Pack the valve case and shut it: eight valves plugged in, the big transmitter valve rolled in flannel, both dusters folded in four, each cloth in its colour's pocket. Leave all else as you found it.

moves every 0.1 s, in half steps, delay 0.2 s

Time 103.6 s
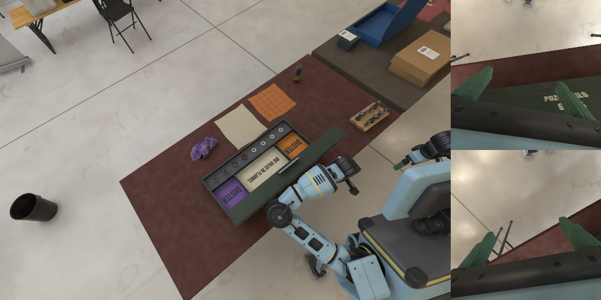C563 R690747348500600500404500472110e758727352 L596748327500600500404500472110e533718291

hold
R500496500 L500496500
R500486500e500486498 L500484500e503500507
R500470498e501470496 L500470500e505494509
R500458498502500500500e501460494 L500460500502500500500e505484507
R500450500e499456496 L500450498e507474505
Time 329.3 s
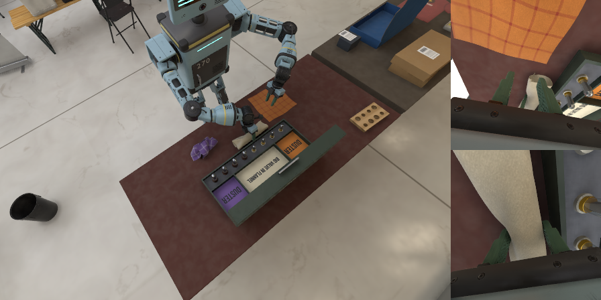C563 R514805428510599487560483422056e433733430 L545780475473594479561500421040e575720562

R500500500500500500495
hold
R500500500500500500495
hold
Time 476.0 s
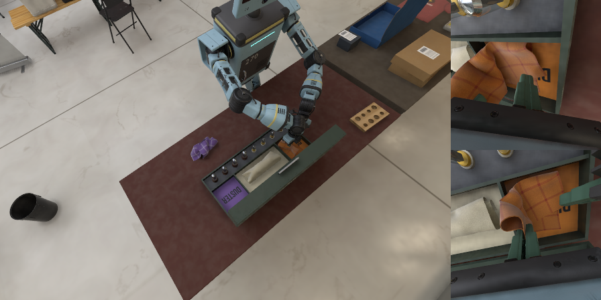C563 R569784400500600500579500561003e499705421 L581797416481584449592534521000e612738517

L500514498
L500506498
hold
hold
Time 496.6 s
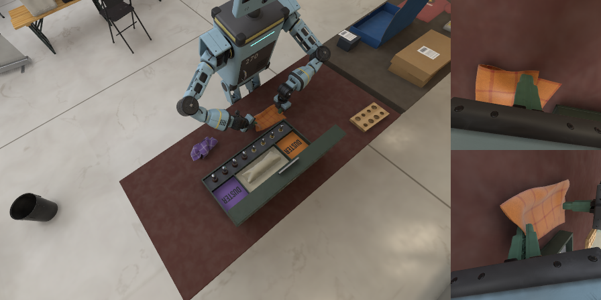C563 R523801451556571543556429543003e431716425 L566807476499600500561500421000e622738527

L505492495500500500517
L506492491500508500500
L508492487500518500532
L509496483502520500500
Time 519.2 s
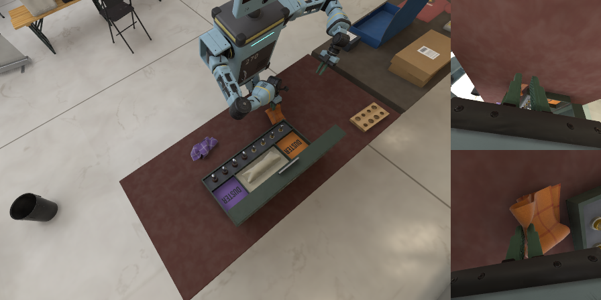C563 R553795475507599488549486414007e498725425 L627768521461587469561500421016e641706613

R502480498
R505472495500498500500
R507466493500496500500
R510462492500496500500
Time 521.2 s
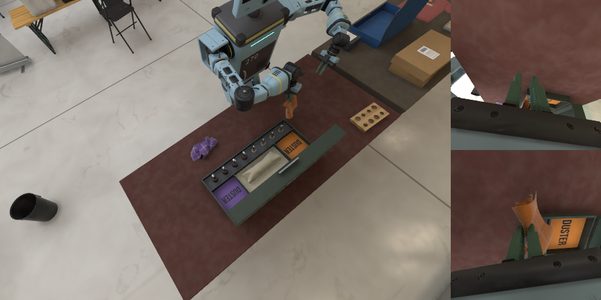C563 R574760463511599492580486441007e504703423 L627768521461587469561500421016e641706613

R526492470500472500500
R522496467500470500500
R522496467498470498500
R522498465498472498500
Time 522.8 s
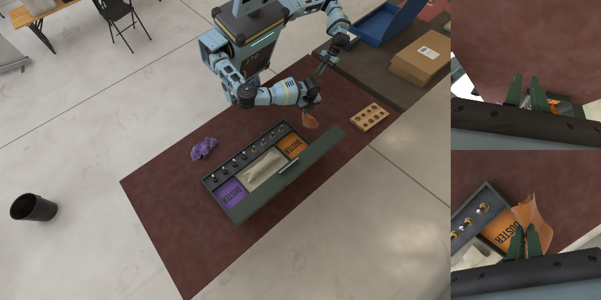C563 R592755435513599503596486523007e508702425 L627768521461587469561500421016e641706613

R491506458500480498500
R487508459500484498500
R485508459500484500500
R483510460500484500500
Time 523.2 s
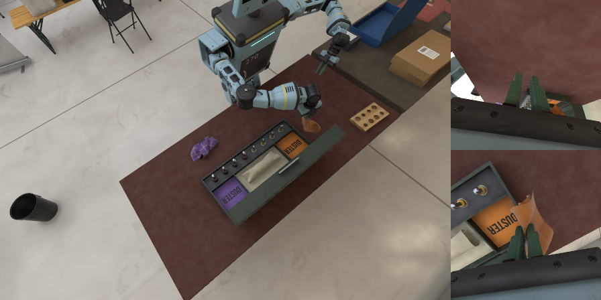C563 R591756426514599506591485538007e506703424 L627768521461587469561500421016e641706613

R484512463500482498500
R482516464500480498500
R480518466500480498500
R484524477500484500500
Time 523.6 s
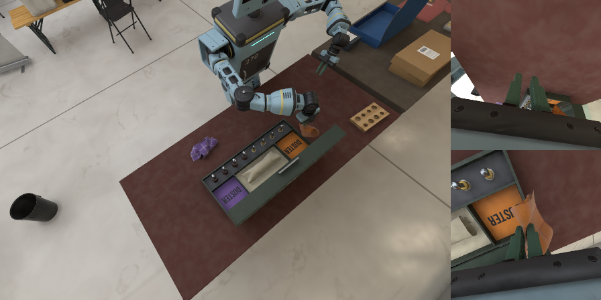C563 R588758417514599508585484550007e504704423 L627768521461587469561500421016e641706613

R490528486500490500500
R495530495500494500500
R494530497
R496524497
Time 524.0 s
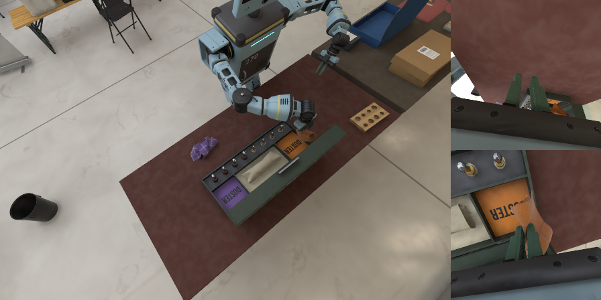C563 R585763412514599510579483559007e502707423 L627768521461587469561500421016e641706613

R498516498
R500508500
hold
hold
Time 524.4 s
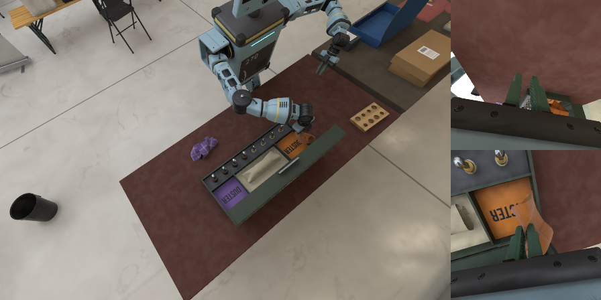C563 R584768411513599510578483560007e501709423 L627768521461587469561500421016e641706613

hold
hold
hold
hold
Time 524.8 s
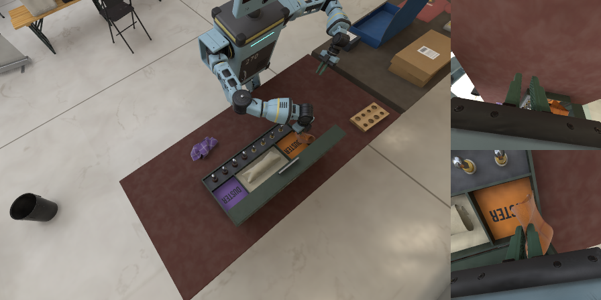C563 R584769412513599510578483560007e501710423 L627768521461587469561500421016e641706613

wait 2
R497500508
R493500515
R490502523
R487502528
R484500532
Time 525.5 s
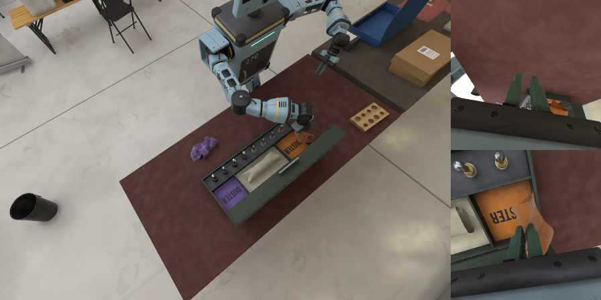C563 R583769414514599510578483560007e500710422 L627768521461587469561500421016e641706613

R485498530
R485500528
R485502526500500502500
R488506524
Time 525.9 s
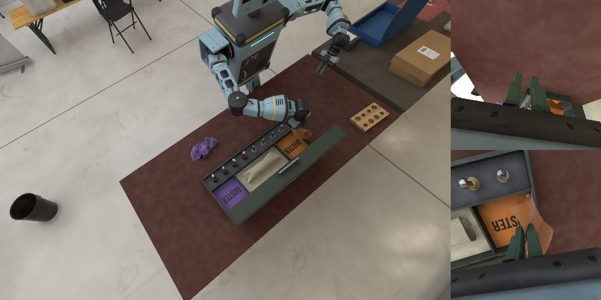C563 R580769420514599510578483560007e496710421 L627768521461587469561500421016e641706613

R488508520499500504500
R489512514497500504500
R492514509497500504500
R494516501497500504500
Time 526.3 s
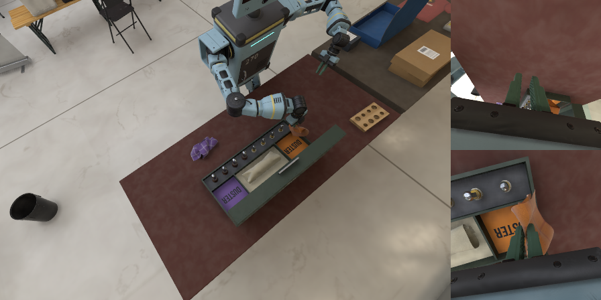C563 R577770425512599509579485560007e493710420 L627768521461587469561500421016e641706613

R495514495497500504500
R493514491
R494514489500498502500
R492516486
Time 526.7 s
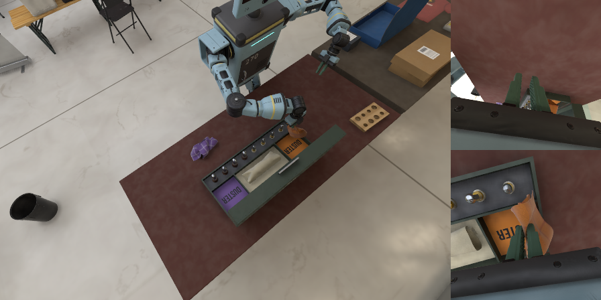C563 R575773425509599507579488560007e493711420 L627768521461587469561500421016e641706613

R493516484
R495516483
R497514483500500498500
R497514481
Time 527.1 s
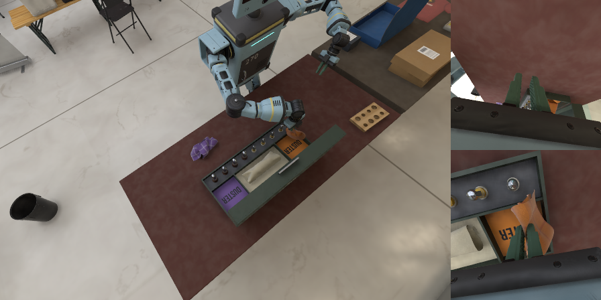C563 R574777422509599507579489561007e493713420 L627768521461587469561500421016e641706613

R498514479
R500512480500500498500
R499512482
R498510479
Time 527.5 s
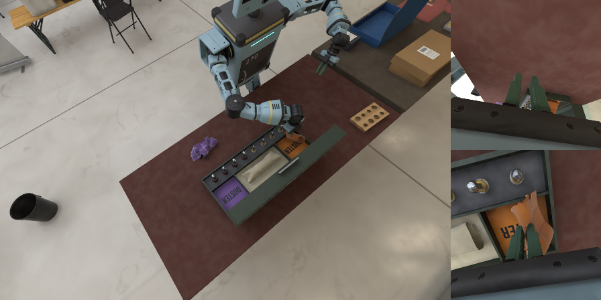C563 R573780418510599507579488561007e492714420 L627768521461587469561500421016e641706613

R500510480500500498500
R501506482
R500504488
R499502494
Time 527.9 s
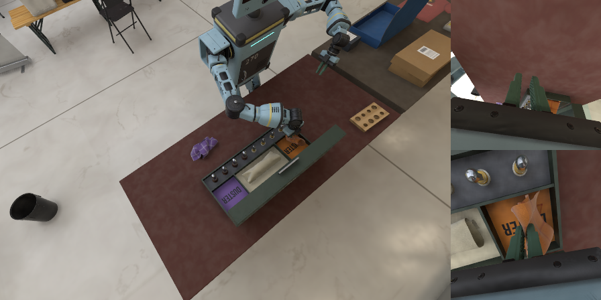C563 R573782413511599508579487560007e492716420 L627768521461587469561500421016e641706613

hold
hold
hold
hold
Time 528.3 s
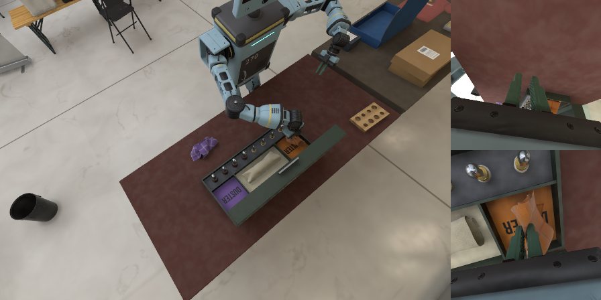C563 R573783412511599508579486560007e492716420 L627768521461587469561500421016e641706613

hold
hold
R500500500502500500500
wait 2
R500502498
R501506494500500498500
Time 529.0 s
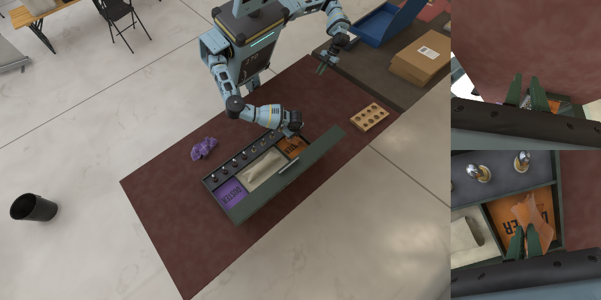C563 R573783412511599509579486560007e492716420 L627768521461587469561500421016e641706613

R500512490503500496500
R498516486503500494500
R498516486503500494500
R500516486503500494500
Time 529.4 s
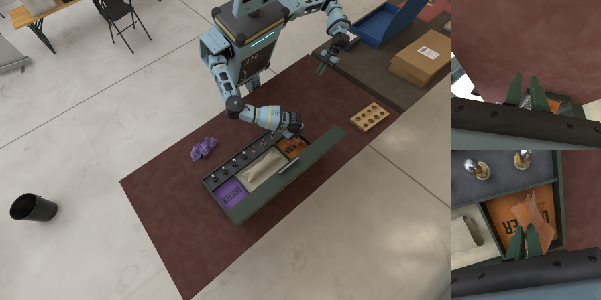C563 R573785410513599510578484560007e492717420 L628768521461587469561500421016e641706613

R498516486503500496500
R498518487503500496500
R500518488503500494500
R500518488505500495500
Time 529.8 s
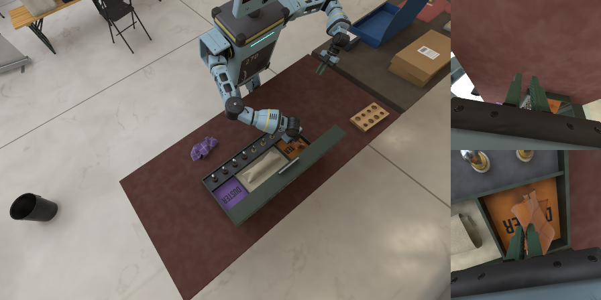C563 R573788407516598512578480560007e491719421 L627768521461587469561500421016e641706613

R498516487505500495500
R498516487503500494500
R498516487503500494500
R500516490503500496500
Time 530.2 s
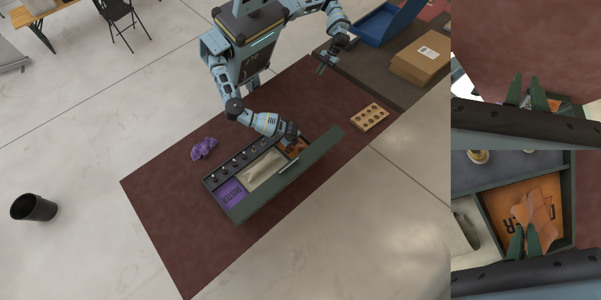C563 R573792405520597515577475559007e491722422 L627768521461587469561500421016e641706613

R500518490503500496500
R498518489503500494500
R498516489503500494500
R497516491503500494500
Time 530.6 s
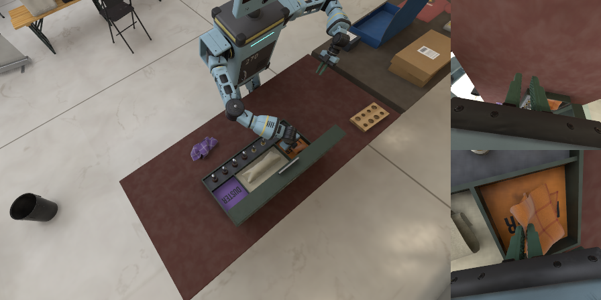C563 R572796402523596518576471558007e491724422 L628768521461587469561500421016e641706613

R497516495
R497514495
R499512496500500500500
R498512498
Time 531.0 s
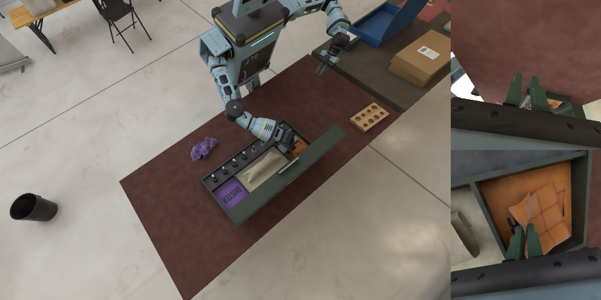C563 R572799401526595519575468558007e491727423 L627768521461587469561500421016e641706613

R498510498
R498508498
hold
hold
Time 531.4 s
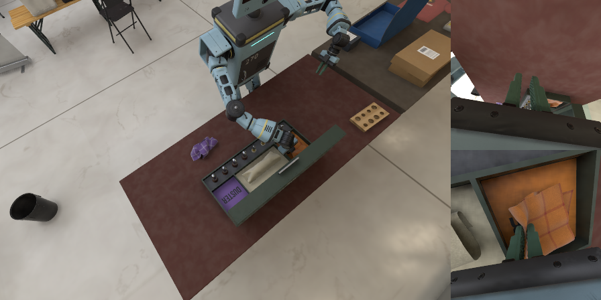C563 R571801400526595519575468558007e491728424 L627768521461587469561500421016e641706613

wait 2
R500500500500500500496
hold
R500500500500500500513
R498500498
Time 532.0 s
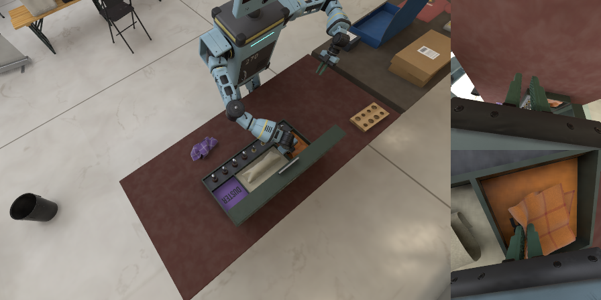C563 R571802400526595519575468558005e492728424 L627768521461587469561500421016e641706613

R495496495500500502512
R493490495497500504500
R493486495497500504500
R493482495497500504500
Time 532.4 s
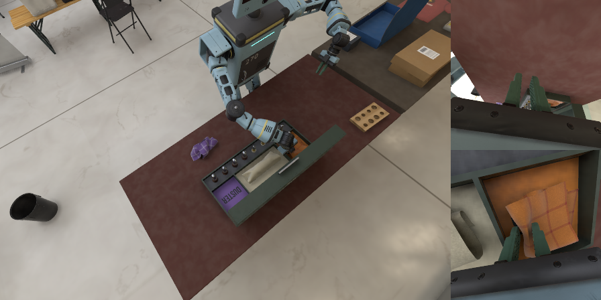C563 R571801399525595519576469558022e492728424 L627768521461587469561500421016e641706613

R493480495497500504503
R494478497495500505500
R494476497495500507503
R494472497494500509500
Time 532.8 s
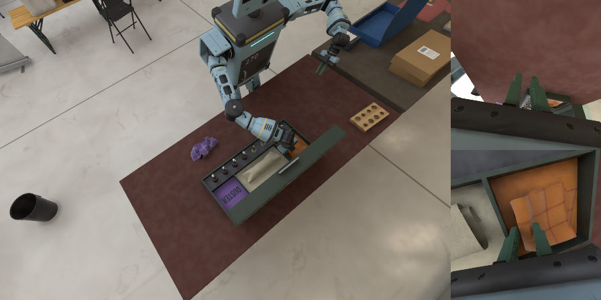C563 R569797398522596517576472558025e490725422 L627768521461587469561500421016e641706613

R492470497494500511503
R494468499492500511500
R496464501492500511514e505466493
R499460506490500512500
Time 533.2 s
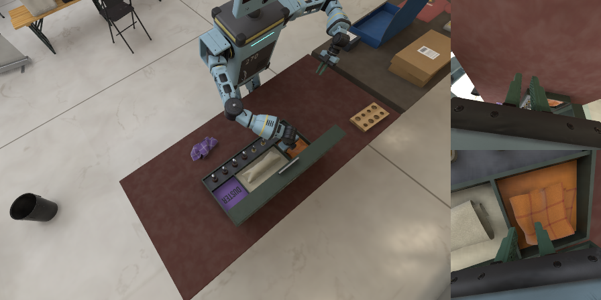C563 R568791398515598512578481559031e490721421 L627768521461587469561500421016e641706613

R504454511489500514510
R507456517489500514500
R509462518492500513505
R506470513494500511500
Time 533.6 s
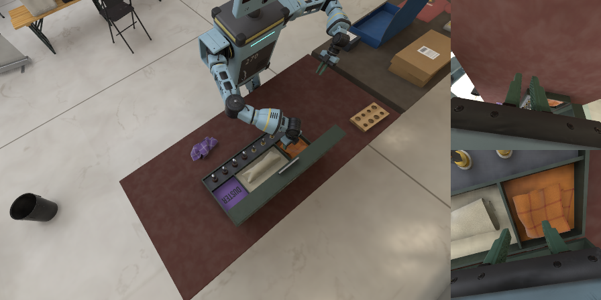C563 R568782399506600504579492560055e492714420 L627768521461587469561500421016e641706613

R503482509497500506500
hold
hold
hold
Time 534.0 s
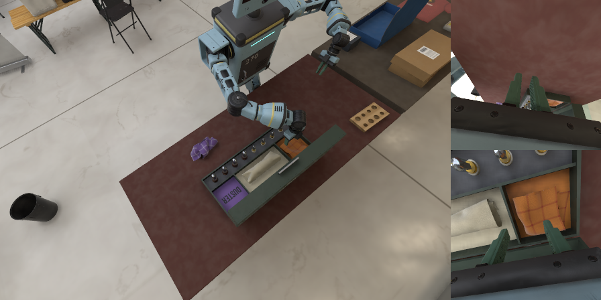C563 R569776402500600500580500561060e495710420 L628768521461587469561500421016e641706613

hold
R496486511 L488504488503500496504
R488470524 L474508473505500493511
R479454539 L461510459508500487500e519520449
R473448552 L450512449511500484507e525522429
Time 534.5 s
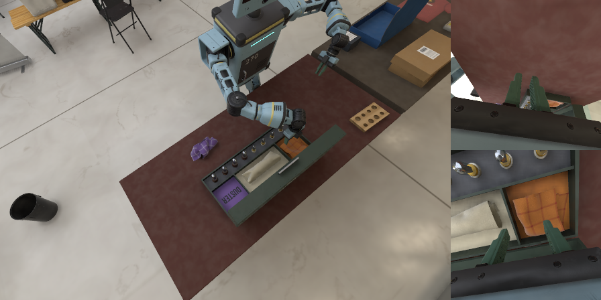C563 R569774404500600500579500561060e494709420 L626769519462588470561500421023e642706612

R468462566500502500500 L447512444513500484500
R463484575500506502500 L445514444513500484507
R462494579502510502500 L445512444513500484500
R462500581502512500500 L447512446513500484503
